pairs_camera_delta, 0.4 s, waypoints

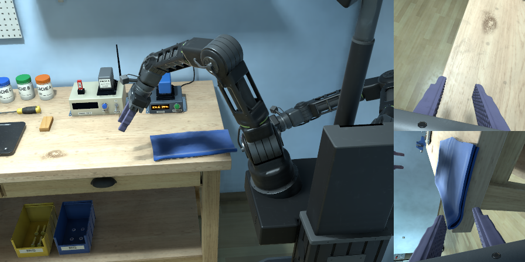R 190 39 1645, -90 44 -5, 17 45 88, 44. L -268 -26 1505, -51 75 41, -17 -56 81, 44. Camera 994, -1 -82 -57

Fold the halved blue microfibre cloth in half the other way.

R: position x=+0 y=+1 z=+12 rotation rx=-14.7 ry=+4.0 rz=+8.3 grip=-1 | L: position x=+0 y=+0 z=+0 rotation rx=+0.0 ry=+0.3 rz=+0.2
